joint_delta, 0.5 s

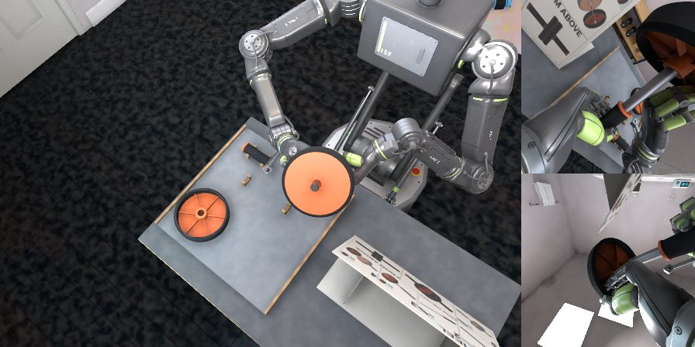R joints 73 33 -93 88 -104 -49 44, 601 -26 303, 57 10 82, -2 99 -11, 3, tips 15 36 124, 20 54 124, 4 53 125, -13 55 120, -27 52 108. L joints 36 24 -34 127 31 -81 137, 492 19 179, 37 -90 -23, -66 -42 62, 26, tips 14 -26 124, 20 -67 125, 4 -67 125, -13 -66 121, -28 -63 109. Torso joints 378. Base. Camera 941 250 1156, -30 -34 -89, -62 78 -8

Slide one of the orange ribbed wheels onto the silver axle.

R486508498512496490490497t508533483i500486494m500496499r501496499l500500500 L500500500501499501500485t500468488i500519494m501510496r501505499l500500500 B500500500
